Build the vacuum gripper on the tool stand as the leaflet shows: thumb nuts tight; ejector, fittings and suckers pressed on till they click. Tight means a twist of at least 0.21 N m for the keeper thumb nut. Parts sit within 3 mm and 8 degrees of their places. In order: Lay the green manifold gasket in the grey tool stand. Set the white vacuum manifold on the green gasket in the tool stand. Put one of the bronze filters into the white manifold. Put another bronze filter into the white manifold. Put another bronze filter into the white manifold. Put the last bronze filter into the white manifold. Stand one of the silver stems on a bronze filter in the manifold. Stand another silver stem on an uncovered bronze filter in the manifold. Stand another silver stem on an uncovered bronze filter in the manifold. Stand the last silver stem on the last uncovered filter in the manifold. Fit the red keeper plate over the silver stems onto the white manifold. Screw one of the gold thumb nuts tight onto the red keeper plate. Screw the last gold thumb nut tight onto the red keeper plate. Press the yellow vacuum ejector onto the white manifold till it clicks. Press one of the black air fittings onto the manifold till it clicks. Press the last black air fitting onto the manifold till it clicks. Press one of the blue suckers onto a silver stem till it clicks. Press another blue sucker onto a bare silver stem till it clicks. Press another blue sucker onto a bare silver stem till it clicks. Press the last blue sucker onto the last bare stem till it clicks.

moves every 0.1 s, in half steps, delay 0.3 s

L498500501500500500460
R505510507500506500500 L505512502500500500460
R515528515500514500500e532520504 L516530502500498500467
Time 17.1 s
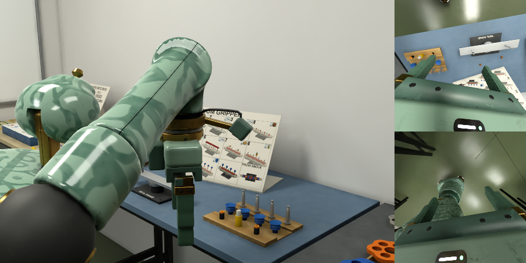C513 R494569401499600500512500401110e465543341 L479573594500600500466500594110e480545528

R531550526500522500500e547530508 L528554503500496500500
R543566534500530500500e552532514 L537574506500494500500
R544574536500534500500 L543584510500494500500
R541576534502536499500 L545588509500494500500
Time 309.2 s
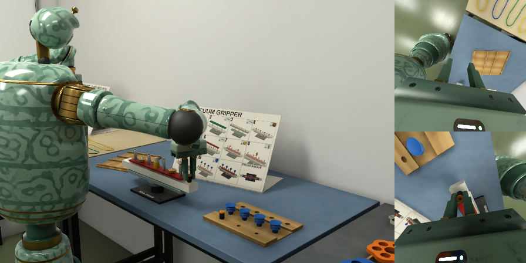C513 R492622598499600501413500450014e492560525 L367576701500600500564500577037e298542709

hold
R499506497
R499510497
R501514498
R501520498
R501526498
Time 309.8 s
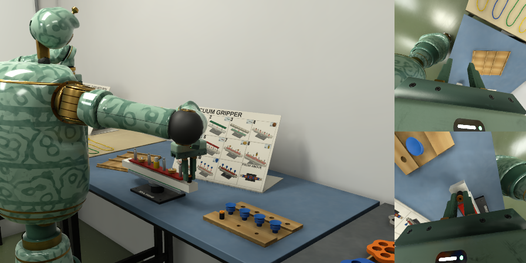C513 R492623598499600501413500450014e492561525 L367576701500600500564500577037e298542709

R501528498
R499528497
hold
hold
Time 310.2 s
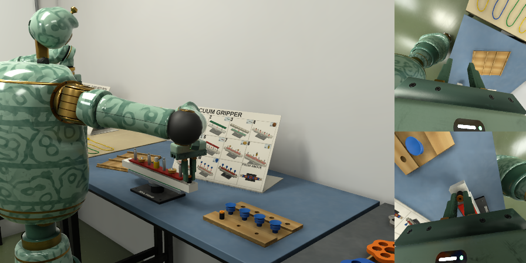C513 R492623599500600501413500450015e492561525 L367576701500600500564500577037e298542709

hold
R499516497
R499508497
R499500497
R499496497
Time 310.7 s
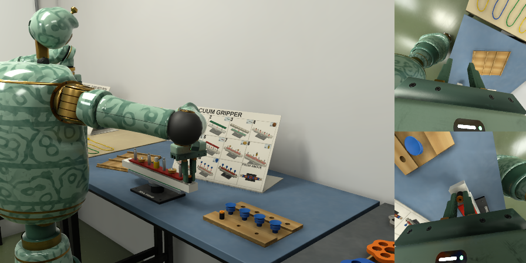C513 R492624599500600501413500451014e492561525 L367576701500600500564500577037e298542709

R499494497
R501492498
hold
hold
R501496498
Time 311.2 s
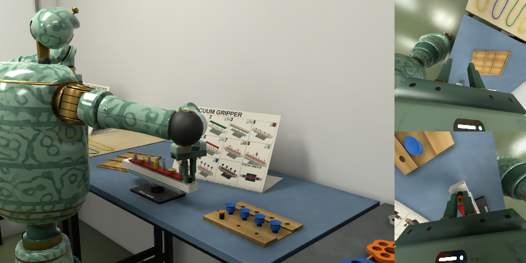C513 R492624599499600501413500450014e492561525 L367576701500600500564500577037e298542709

R499498497498500499514
R499500497
hold
hold
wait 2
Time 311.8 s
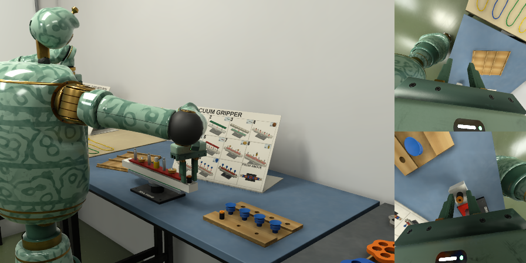C513 R492624598500600500413500450028e492561525 L367576701500600500564500577037e298542709

R500478500
R500456500
R498446499
R502444496500500500507
R515458481
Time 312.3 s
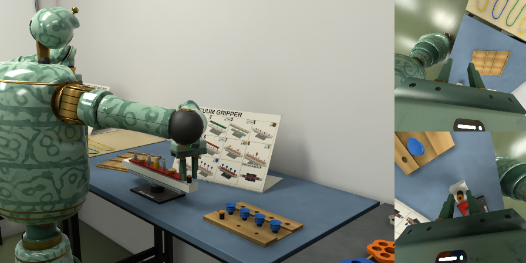C513 R492620598500600500413500450028e492560525 L367576701500600500564500577037e298542709

R530478462
R546506445
R555528434
R557538429
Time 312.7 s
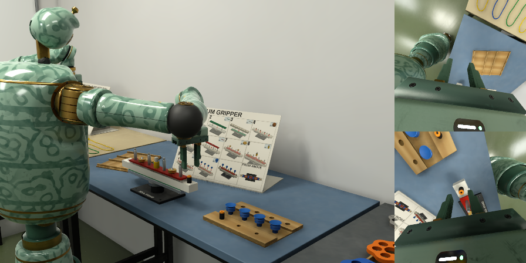C513 R494610595500600500413500450035e491556523 L367576701500600500564500577037e298542709

R560538428
R560538428
R556540431
R544546444
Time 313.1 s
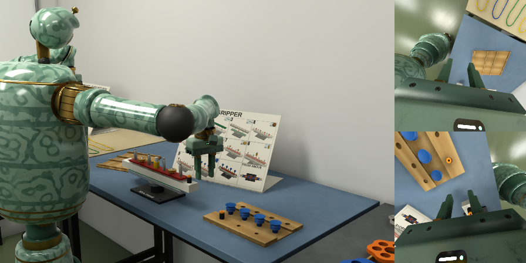C513 R506616581499600500413500450035e486555512 L367576701500600500564500577037e298542709

R531552465
R517548482
R505538496
R500522500
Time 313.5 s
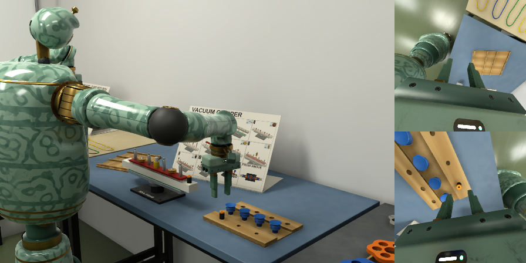C513 R518626568499600500413500450035e482555506 L367576700500600500564500577037e298542709

R498510499
hold
hold
hold
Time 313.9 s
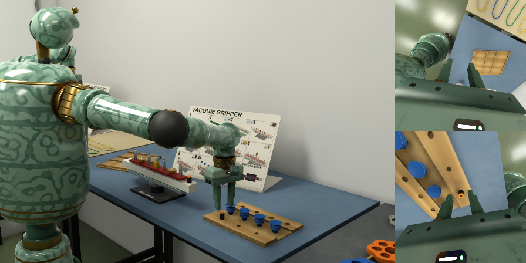C513 R519634566500600500413500450035e482557507 L367576701500600500564500577037e298542709

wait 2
R494514511
R491528520498500499500
R494534515
R497532505
R498520499
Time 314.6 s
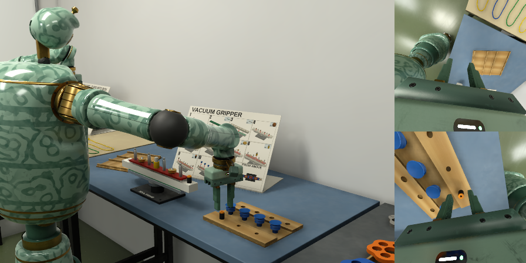C513 R518635567500600500413500450035e483558507 L367576701500600500564500577037e298542709

R498508499
R500502500
hold
hold
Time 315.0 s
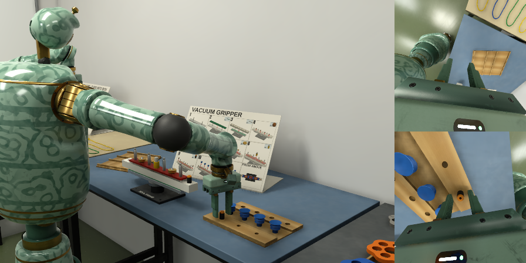C513 R517642569500600499413500450035e484560510 L367576701500600500564500577037e298542709

R500498500500500500464
hold
hold
hold
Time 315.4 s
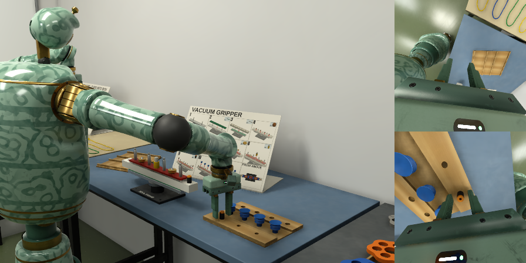C513 R517642569500600499413500450033e484561510 L367576701500600500564500577037e298542709

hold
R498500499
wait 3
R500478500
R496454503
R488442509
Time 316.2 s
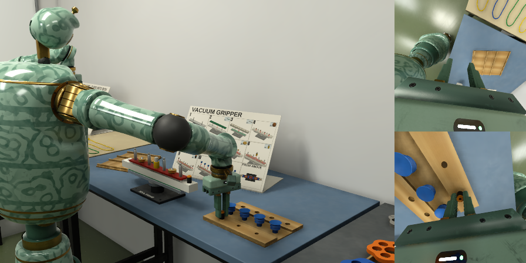C513 R517642569500600499413500450014e484561510 L367576701500600500564500577037e298542709

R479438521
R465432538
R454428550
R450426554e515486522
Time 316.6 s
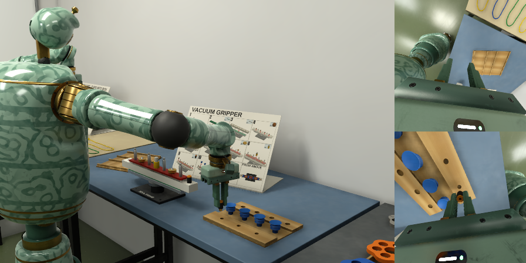C513 R516632571500600499413500450014e483558508 L367576701500600500564500577037e298542709

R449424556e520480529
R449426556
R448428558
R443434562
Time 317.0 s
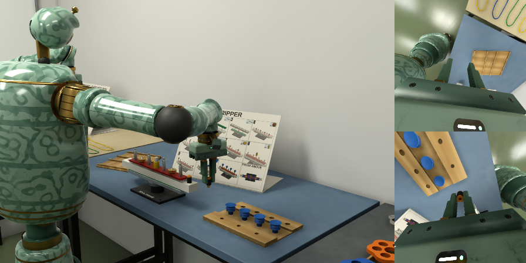C513 R506616582501600499413500450015e485555511 L367576701500600500564500577037e298542709

R439444565
R435458569
R432470574
R430484578502500501500
